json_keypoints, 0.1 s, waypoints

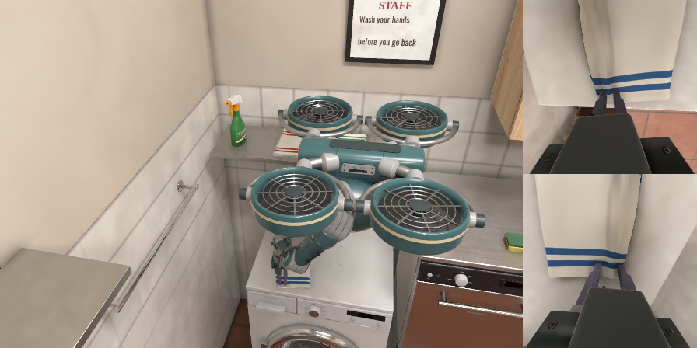R 259 -181 869, 0 0 -100, 99 15 0, 32. L 232 -7 869, 0 -1 -100, -99 -14 0, 12. Camera -40 1141 2225, 23 -79 -56, -97 -25 -5
{"right": {"points": [259.1, -181.7, 988.8, 233.4, -185.4, 868.8, 284.4, -177.4, 868.8]}, "left": {"points": [231.9, -6.5, 988.5, 216.1, -9.4, 868.5, 247.7, -4.9, 868.5]}}

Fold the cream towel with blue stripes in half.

{"right": {"points": [257.4, -182.4, 986.8, 236.9, -185.3, 866.8, 278.1, -179.0, 866.8]}, "left": {"points": [231.2, -6.0, 986.6, 216.0, -8.7, 866.6, 246.0, -4.3, 866.5]}}
